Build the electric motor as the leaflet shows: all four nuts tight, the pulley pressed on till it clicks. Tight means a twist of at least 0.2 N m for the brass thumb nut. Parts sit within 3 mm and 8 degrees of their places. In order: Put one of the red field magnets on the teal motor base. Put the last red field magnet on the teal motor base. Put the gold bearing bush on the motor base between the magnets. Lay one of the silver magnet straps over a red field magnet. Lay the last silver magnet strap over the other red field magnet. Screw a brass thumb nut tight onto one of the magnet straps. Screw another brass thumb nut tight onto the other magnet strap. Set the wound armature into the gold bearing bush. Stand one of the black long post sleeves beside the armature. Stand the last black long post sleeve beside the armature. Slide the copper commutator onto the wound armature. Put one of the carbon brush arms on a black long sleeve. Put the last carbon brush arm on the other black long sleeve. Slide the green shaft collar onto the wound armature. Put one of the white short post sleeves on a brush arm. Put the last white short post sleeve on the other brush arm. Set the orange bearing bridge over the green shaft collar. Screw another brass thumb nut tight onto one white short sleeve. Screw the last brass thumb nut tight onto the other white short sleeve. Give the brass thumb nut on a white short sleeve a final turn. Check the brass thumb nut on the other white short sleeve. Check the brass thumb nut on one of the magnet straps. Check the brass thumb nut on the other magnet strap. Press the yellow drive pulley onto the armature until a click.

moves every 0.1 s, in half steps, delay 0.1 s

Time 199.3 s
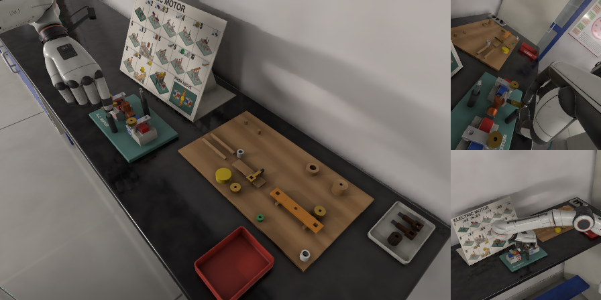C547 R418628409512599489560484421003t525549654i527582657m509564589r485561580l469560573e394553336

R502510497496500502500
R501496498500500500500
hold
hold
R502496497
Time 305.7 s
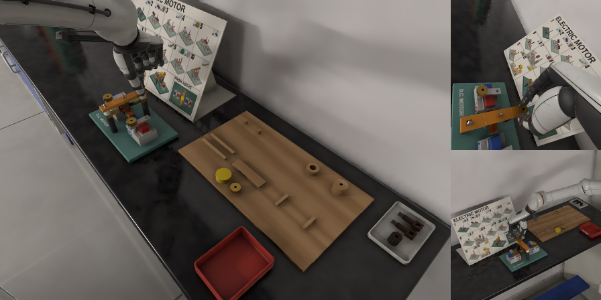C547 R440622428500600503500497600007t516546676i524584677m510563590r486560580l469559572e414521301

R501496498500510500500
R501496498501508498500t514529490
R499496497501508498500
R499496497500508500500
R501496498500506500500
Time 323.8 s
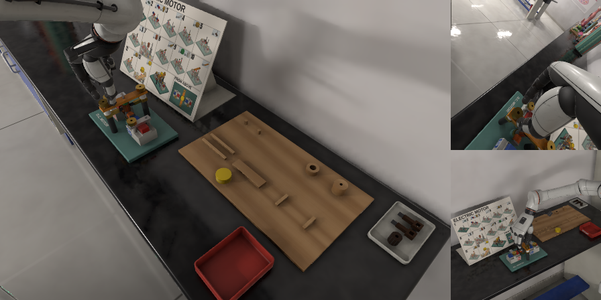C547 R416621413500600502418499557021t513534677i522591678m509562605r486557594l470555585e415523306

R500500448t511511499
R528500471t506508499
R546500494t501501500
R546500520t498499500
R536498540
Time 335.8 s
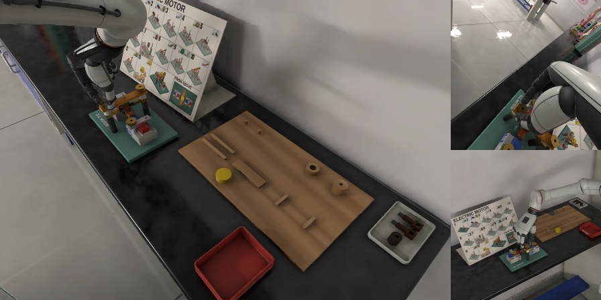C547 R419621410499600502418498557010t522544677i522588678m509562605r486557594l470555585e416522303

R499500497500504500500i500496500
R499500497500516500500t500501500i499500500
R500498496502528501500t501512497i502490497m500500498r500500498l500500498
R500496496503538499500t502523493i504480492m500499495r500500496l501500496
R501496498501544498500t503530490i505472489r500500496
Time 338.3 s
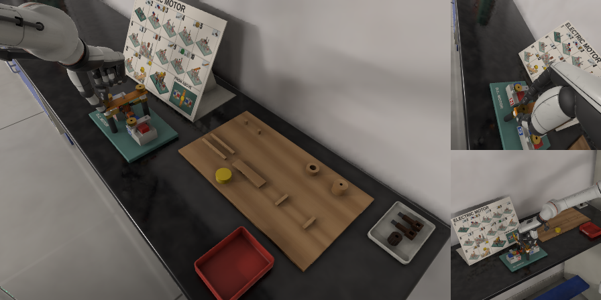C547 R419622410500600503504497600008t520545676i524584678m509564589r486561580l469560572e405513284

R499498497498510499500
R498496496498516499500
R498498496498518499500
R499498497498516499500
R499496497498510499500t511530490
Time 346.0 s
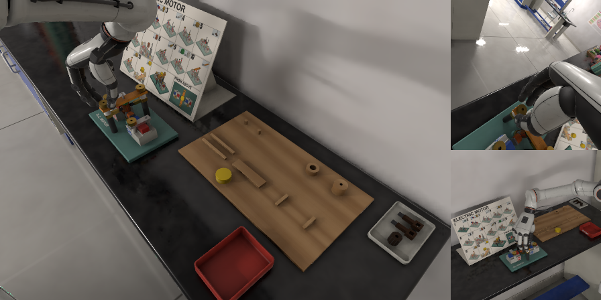C547 R418621410497600502406496534028t521542677i533590678m509591678r486557594l470555585e419527310

R499498497i500494500m500496501
Ri500494500m500495500
Ri500494500m500494500
Rt500501500i500494500m500494500
R502498497500502500500i500499500m500494500
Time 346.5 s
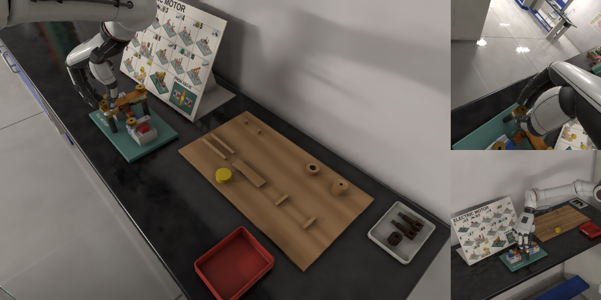C547 R418621410497600502406496534021t521540677i534582679m509584678r486557594l470555585e419527310

R502498497m500494499
R502498497500498500500t500503499i500496499m500499499
R501498498500498500500t501516496i498489497m500493496r500501498l500501498
R501498498500502500500t503530491i497483494m499487493r500500496l501500496
R500498496t503534489i496482493m499485493r500500496l501500496
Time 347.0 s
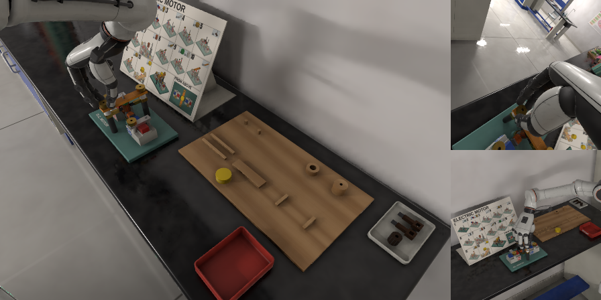C547 R418621410496600501406496534017t521542677i534580679m509580678r486557593l470556584e419528310

Ri496482493m499485493r500500496l501501496
R501498498500508500500t505533488m499484492r500500496l501501496
R501498498500520500500t505534488i495481493r500500496
R499498497502526501500t506536487i495480492m499483492r499501496l500501497
R499498497502528501500t506537486i495479491m499482491r499501496l500501497
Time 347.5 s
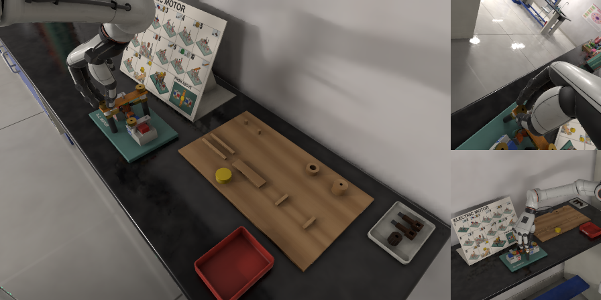C547 R418621410496600501410496543015t520544677i534579679m509580678r487557586l471557578e418526309

R501498498501526498500r499501496l500501497
R501498498501526498500t508538486i495481492r500501496l500501497
R502498497503526499500
R502498497502526501500m497480490r500502498l500501498
R501498498500526500500
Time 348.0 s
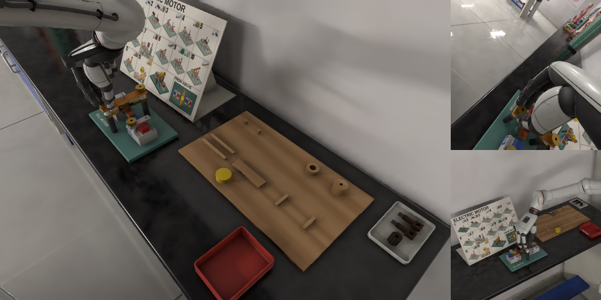C547 R418621410497600503423496564015t518544677i534578678m510581678r486558581l469558573e415521302

R501498498501526498500t511538486r499502499
R501498498501528498500
R499498497501528498500i495481492m500483491r499502499
R499498497503526499500
R500498500503526499500
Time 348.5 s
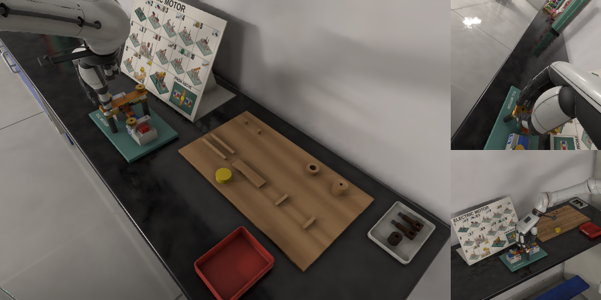C547 R418621410498600503442496581012t519545676i534578678m508579678r485560580l469559572e412518295

R501498498500526500500
R499498497500526500500
R499498497501526498500
R499498497501526498500t511537486i495481492
R499498497501526498500
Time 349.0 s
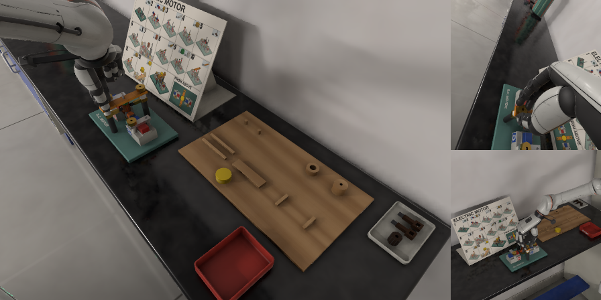C547 R419621410499600504463496593012t518545676i534578678m509579678r485561580l469559572e409515290

R501498498501526498500
R501498498501528498500
R501498498500526500500
R501498498500516500500t512537486
hold
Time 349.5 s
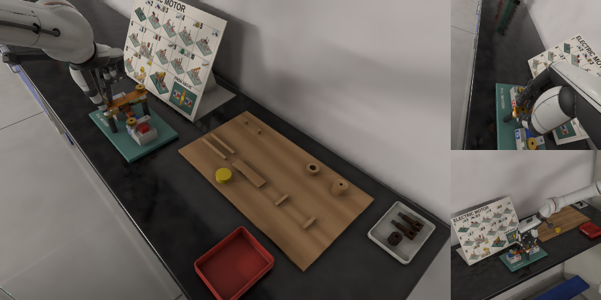C547 R419621410499600504486496599012t519545676i534578678m509579678r485561580l469559572e406513285

hold
R499498497501508498500
R501498498501516498500
R501498498500518500500t513537486
R501498498500516500500
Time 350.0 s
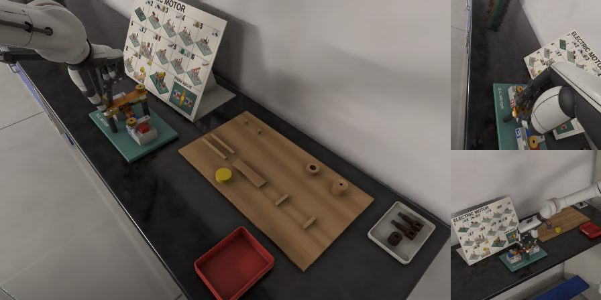C547 R419621410500600504494496600013t520545676i534578678m509579678r485561580l469559572e405513284

R501498498500510500500
hold
hold
R501498498501510498500
R501498498501518498500
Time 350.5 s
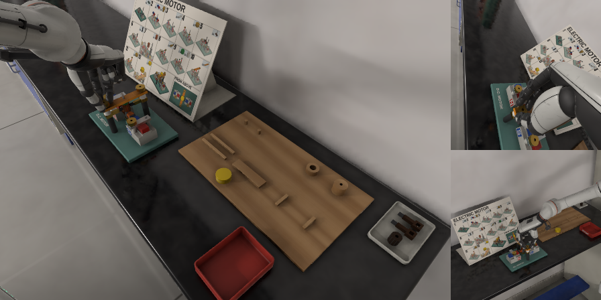C547 R419621410500600504500496600013t522545677i534578678m509579678r485561580l469559572e405513284

R501498498500518500500
R501498498500516500500
hold
hold
R501496498500502500500
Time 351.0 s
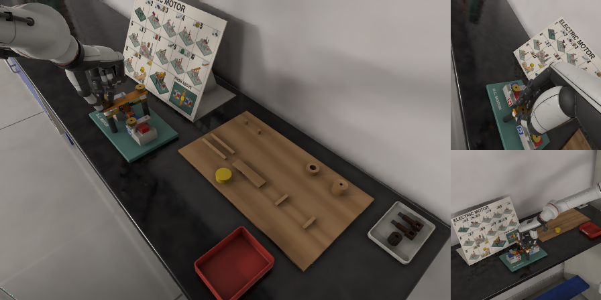C547 R419621410501600504512496599013t522545677i534577678m509579678r485561580l469559572e404512283

hold
hold
R501496498501510498500
R503496499501518498500
R503496499500520500500
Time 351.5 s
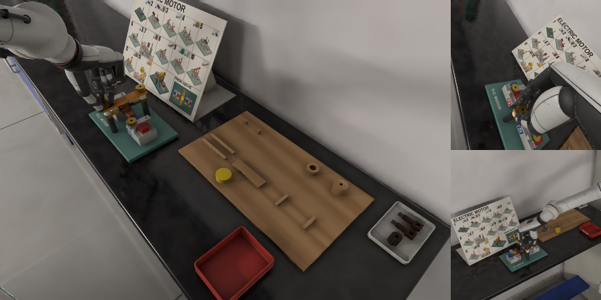C547 R418621410501600504516496599013t522545677i534577678m509579678r485561580l469559572e403512282

R503496499500520500500
R503496499501520498500
R503496499501520498500
hold
hold
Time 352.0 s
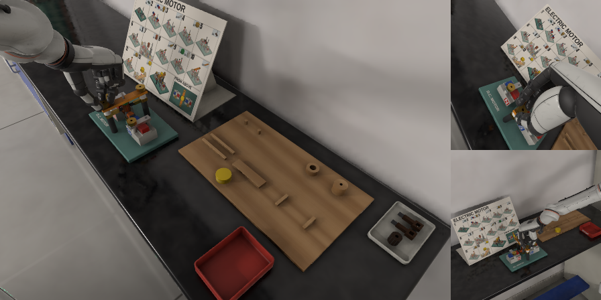C547 R418621410502600504532496595013t522544677i534577678m509579678r485561580l469559572e402512282

hold
R501498498500500500500
hold
hold
hold
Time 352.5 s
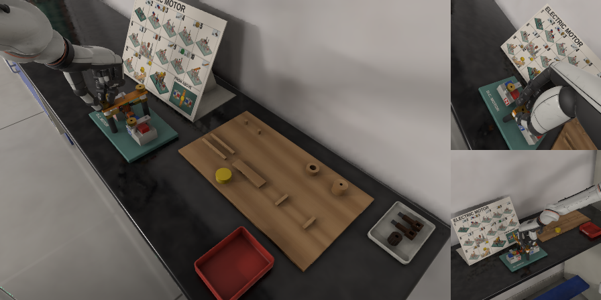C547 R418621410502600504531496595013t522544677i534577678m509579678r485561580l469559572e402512282

R501498498500500500500t509538485
hold
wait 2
Rt507527492i496487495m499487494
R503496499500504500500t502508498i499496498m500496498
R503496499500506500500t500499500i500501500m500501500
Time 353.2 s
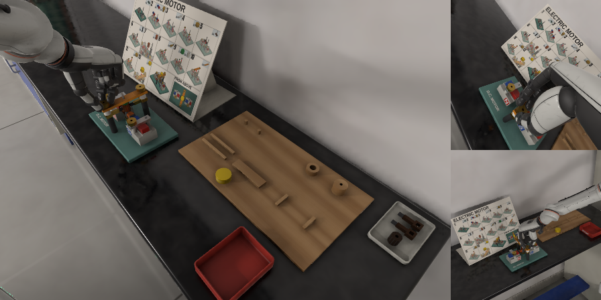C547 R418621410502600504531496595013t521544677i534578678m509579678r485561580l469559572e402512282

Rt500499500i500501500m500501500
Rt501499500i500502500m500502500
Rt501499500i500502500m500502500
Rt501496500i500509500m500509500r500499502l500499502
Rt501491499i500518500m500513500r501496505l501498505
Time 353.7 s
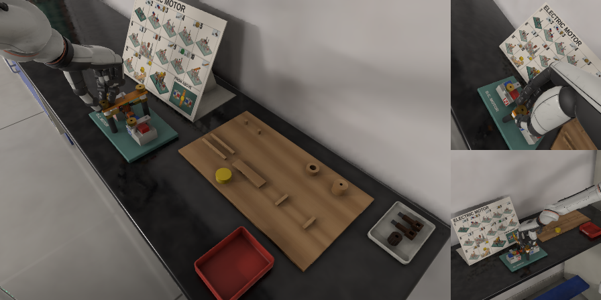C547 R419621411502600504533496594020t521540677i535581678m509582678r485561580l469559572e402512283

Ri499515499m500512499r500497509l500498504
Rt500497500i499508500m500507500r500499505l501498507
R502496497t500502500r500500503
R502484497500494500500t500504500r500500503l501500504
R501468498502488501500i500499500l501500502
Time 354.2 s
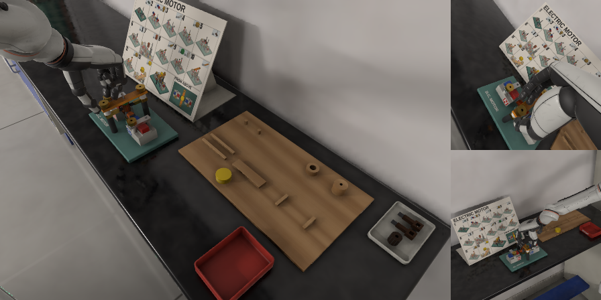C547 R419620410502600503533496594040t522535677i534596678m509596678r486558588l469556581e402512282

R503462499500482500500r500500503l501500503
R506466499500478500500r500500503l500500502
R506470502499474502500r500500503l500500502
R510470504499472502500l500499501
R512472508499468502500r500500502
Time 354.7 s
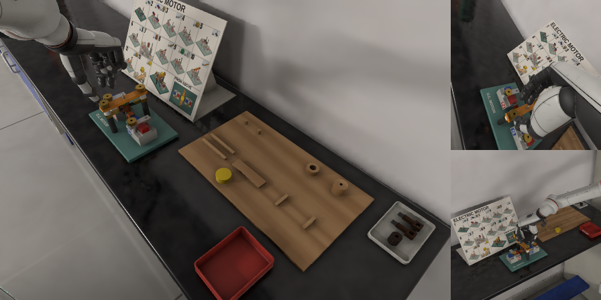C547 R420612411502600504513496599038t522536676i534596678m509596678r486557593l469556584e403512280

R515474510501466503500
R516478512501462503500
R519480515501460503500
R523482517502458501500
R527486517501454503500
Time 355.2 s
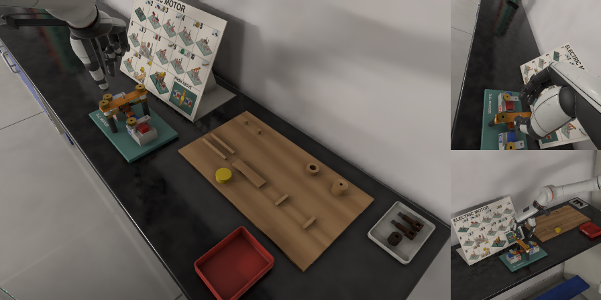C547 R424605415501600504479496598038t522536676i534596678m509596678r486557594l469555584e407513285

R530490519501450503500
R531494522499448502500
R533498523499446502500
R534504524499446502500
R536512525499446502500
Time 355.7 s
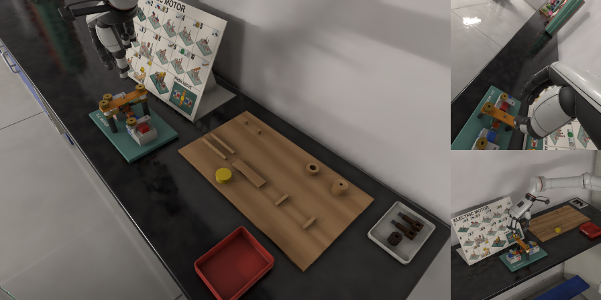C547 R432603422499600504435496575038t522536676i534596678m509596678r486557594l469555584e417521301

R533522523499446502500
R528538520497446501500
R522550514497452501500
R512552508497468501500
R506546502497486501500
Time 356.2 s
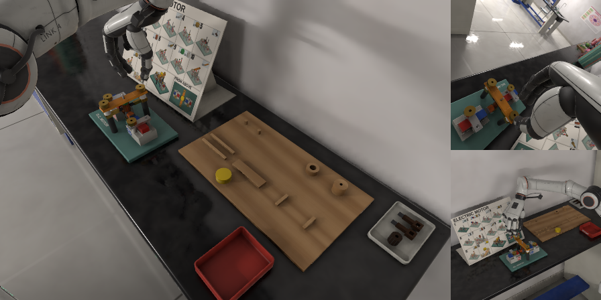C547 R439612428497600504407496536038t522536676i534596678m509596678r486557594l469555584e429543323

R500528496
hold
hold
R501498498
hold
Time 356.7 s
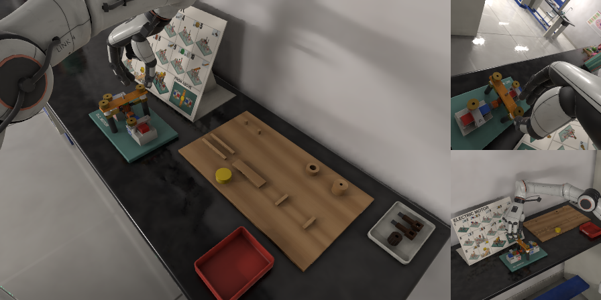C547 R439617428497600502406496533038t522536676i534596678m509596678r486557594l469555584e431548327

hold
R500506496
R500514496
R500516496
R499514497
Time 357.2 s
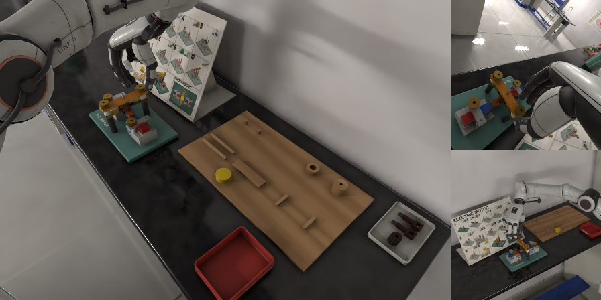C547 R439620428497600502406496533038t522536676i534596678m509596678r486557594l469555584e431548327

R499508497500500500500
hold
hold
hold
R499496497500502500500t499504500i500494500m500495500
hold
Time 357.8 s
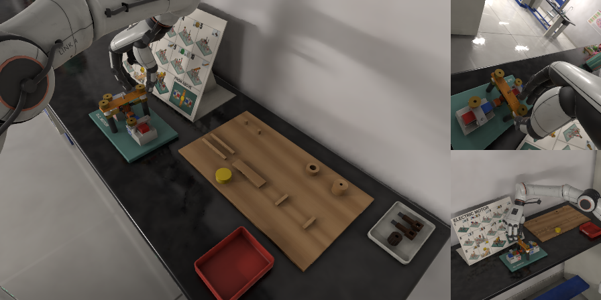C547 R439621428497600502406496534038t522537676i534596678m509596678r486557594l469555584e431549327

Ri500494500m500495500
Rt500503501i500494500m500495500
Rt500503500i500494500m500495500
Rt500504500i500494500m500494500
Rt500500499i500494500m500494500
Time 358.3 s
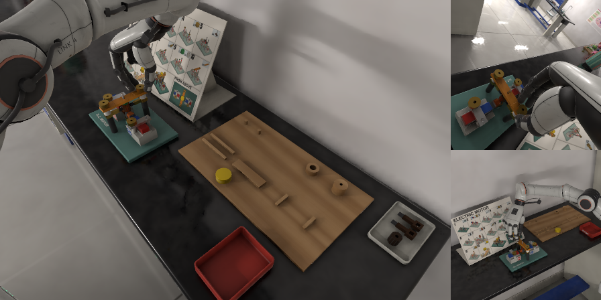C547 R439621428497600502406496534024t521541677i534585678m509587678r486557594l469555584e431548327

Ri500494500m500494500
Ri500494500m500494500
Rt500502500i500498499m500499499
R502498497t502516497i498493497m499495497r500500498l501501498
Rt503530491i497488494m499489493r500500496l501501496
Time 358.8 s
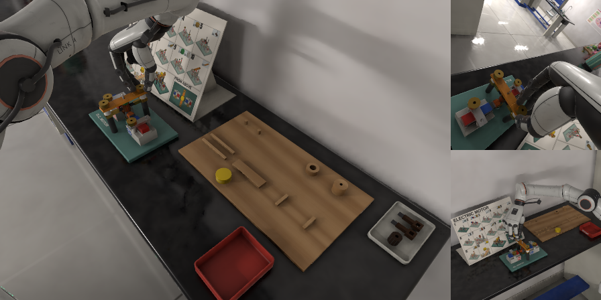C547 R439621428497600502406496534019t521540676i534580679m509581678r486557594l469555584e431548327

Rt504538486i496482492m499484491r500500496
Rt504535487m499484492r500500496l501501496
Rt503535487i496481493m499483492r500500496l501501497
Rr500500496l501501497
R500496500500510500500r500501496l500501497
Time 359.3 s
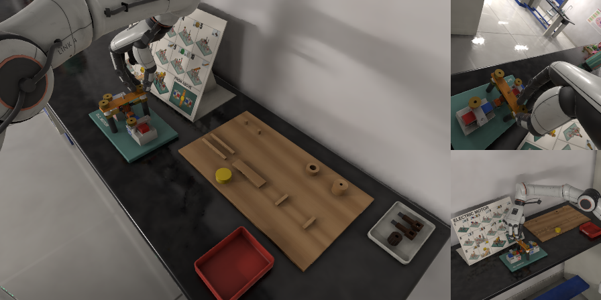C547 R439621428497600502406496534015t522544676i534580678m509581677r486557588l470557579e431548327

R500496500500520500500
R501496498503526499500t503536487r500501496l500501497
R501496498503526499500
R501496498503526499500r499501496l500501497
R501496498503526499500
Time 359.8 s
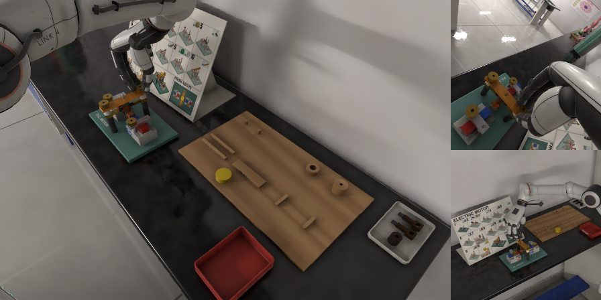C547 R439621428497600502415496552014t519544676i534578678m509582678r486558582l470558574e429541322

R501496498501526498500
R502496501500526500500t508535487i496484493m499482491r500502498
R502496501502526501500
R500496500503526499500
R500496500502526497500t511535487
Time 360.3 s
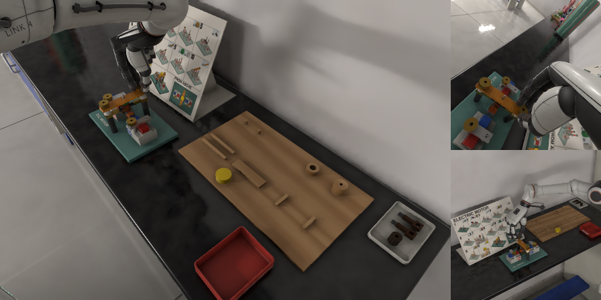C547 R439621428497600503431496572013t516545676i534577678m509581678r486560580l469559573e426534316

R502496501501526498500
R503496499501526498500
R503496499501528498500t514535487m498482491
R503496499501528498500
R503496499503526499500
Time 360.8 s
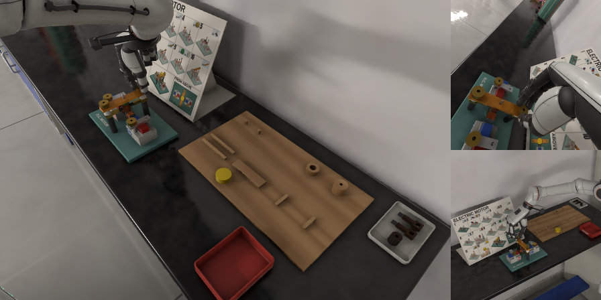C547 R439621428498600503450496587012t515546675i534576677m508581678r486560580l469559573e422528310

R503496499503528499500t516535487
R502496501501526498500
R502496501501520498500
R503496499501514498500
R503496499501510498500t517535486m500482491
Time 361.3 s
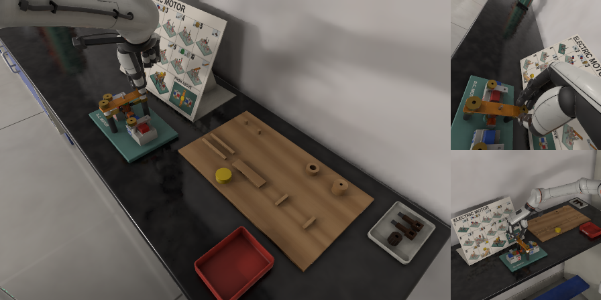C547 R439621428498600504470496595012t515546675i534576677m508581678r486560580l469559573e418524305

R503496499501510498500
R503496499501510498500
R499498497500496500500
hold
Rt516535487i496483493
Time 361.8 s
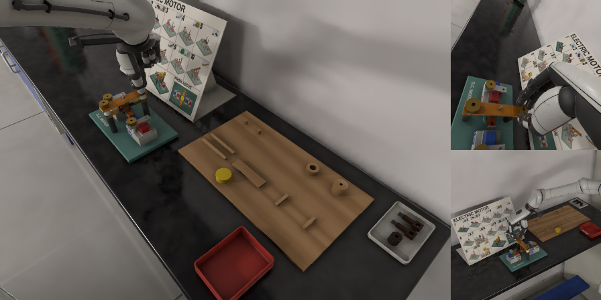C547 R439621428499600504471496596012t518546675i534577677m508581678r486560580l469559573e418523304

R499498497500502500500
hold
R499498497500506500500
R500496500500512500500
R502496501500518500500
R502496501501518498500
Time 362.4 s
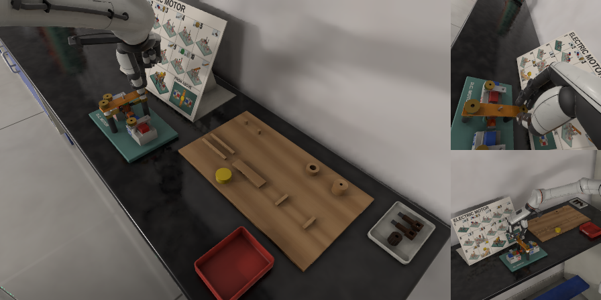C547 R439621428499600504476496597012t519546676i535576677m509581678r486560580l469559573e417523304

R502496501501516498500
Rt516536486
hold
hold
R501498498500500500500
Rt518536486
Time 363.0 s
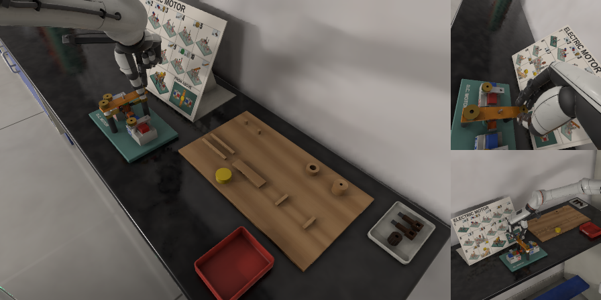C547 R439621428500600504484496599012t518545676i535576677m509581678r486560580l469559573e416522303

hold
hold
R499498497500500500500
hold
Rt519536485m499480490
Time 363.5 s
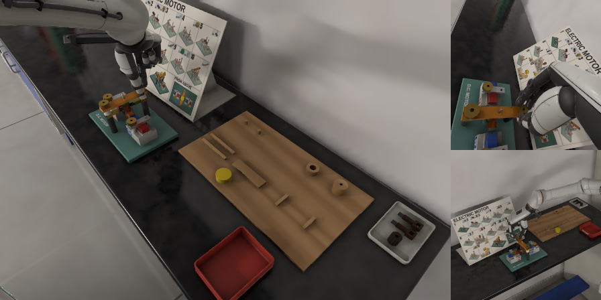C547 R439621428499600504481496598012t519545676i535576677m509581678r486560580l469559573e416522303

hold
Rt515529490i495486494m499484492
R501498498500504500500t506512497i498495498m499494497
R502496501500506500500t499500500i500501500m499500500
R502496501501508498500t500499500m500501500
Rt501499500i500502500m500502500
Rt502499500i500502500m500503500
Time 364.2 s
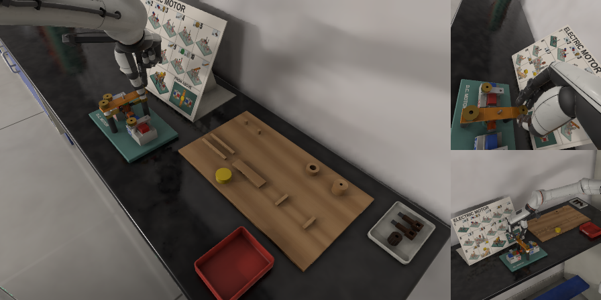C547 R439621428500600504484496599017t517542676i535578678m509583678r486560580l469559573e416522303

Rt502497500i500506500m500506500r500499501l500499501
Rt504491500i500516500m500511500r500500505l500499502
Rt504490500i500518500m500510500r500498505l501497508
Rt502495500i498512500r500498510l501497506
Rt501502500i498504500l501497505
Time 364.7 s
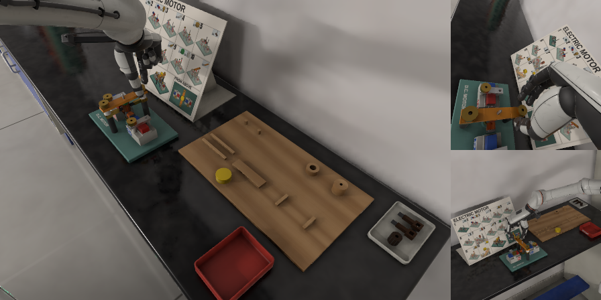C547 R439621428500600504485496599041t521533676i535595678m509594678r486559584l469556577e416522303

R499496497i499499500r500499506l501499504
R499478497500494500500t500504500r500500503
R498458496500488500500r500500503
R489444498500476500500l500501502
R475444498500460500500
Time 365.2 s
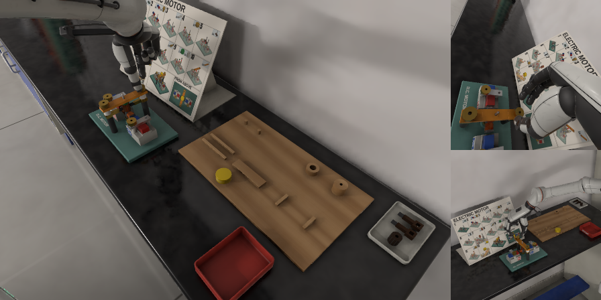C547 R439615428500600504478496598037t522537676i534596678m509596678r486557593l470555583e416521302

R458460499499450502500
R443480500499444502500
R441498500499444502500
R441510500498442503500
R442522501498442503500
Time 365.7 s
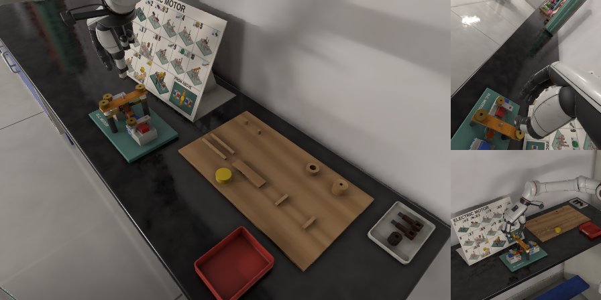C547 R426608429499600504435496576037t521537676i534595678m509596678r486557594l470555584e417525307

R442534501498442503500
R453550499498446503500
R468562498499454502500
R481560500499470502500
R492550497499488502500
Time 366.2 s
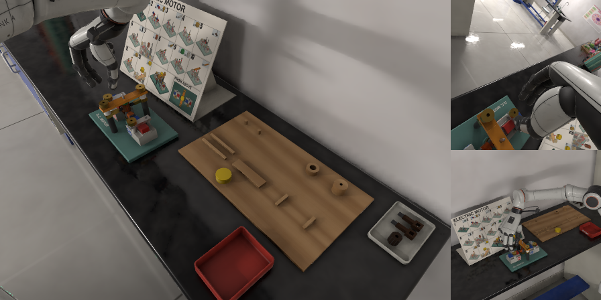C547 R413621429498600502407497536037t521537676i534596678m509596678r486557594l470556584e419537322

R498526496501496503500
R500508496
hold
hold
R501506498
